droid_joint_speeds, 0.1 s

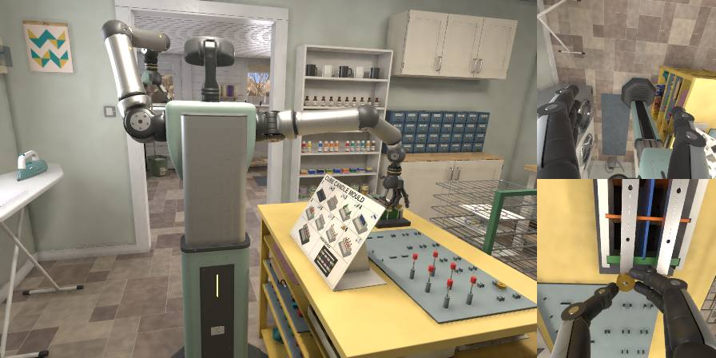R joints 68 119 -97 71 -67 17 130, 74 -815 946, 0 -2 -100, 11 -99 2, 20, tips 0 -20 145, 23 13 145, 0 17 147, -23 77 145. L joints 161 17 -144 86 -83 65 -142, 508 224 1362, 0 0 -100, 0 -100 0, 126, tips 0 76 145, 23 -74 147, 0 -74 147, -23 -74 147. Torso joints 785. Base. Camera -1130 69 1432, 93 -24 -26, -24 -97 3

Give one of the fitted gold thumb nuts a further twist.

[-0.48, -0.02, 0.05, 0.03, 0.35, 0.32, -1.72, 0.82, 0.000, -0.024, 0.011, 0.000, 0.016, 0.001, 0.000, 0.025, 0.001, 0.000, 0.000, 0.000, 0.00, 0.00, 0.00, 0.00, 0.00, 0.00, 0.00, 0.00, 0.000, 0.000, 0.000, 0.000, 0.000, 0.000, 0.000, 0.000, 0.000, 0.000, 0.000, 0.000, 0.000, 0.000, 0.000, 0.00]
